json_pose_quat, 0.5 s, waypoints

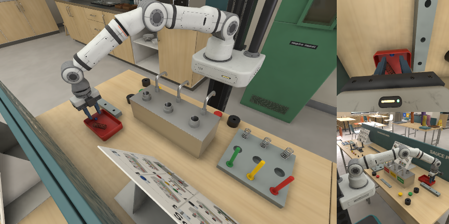R 734 -286 48, -1 0 -100, -100 0 1, 36. Base. Camera 903 322 556, -55 -46 -70, -63 78 -2
{"arm": {"position": [0.734, -0.286, 0.048], "rotation": [0.001, 0.706, -0.708, -0.003], "gripper": 0.036}, "base": [0.000, 0.000, 0.000]}

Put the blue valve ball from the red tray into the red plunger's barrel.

{"arm": {"position": [0.736, -0.286, 0.016], "rotation": [0.000, 0.706, -0.708, -0.003], "gripper": 0.026}}
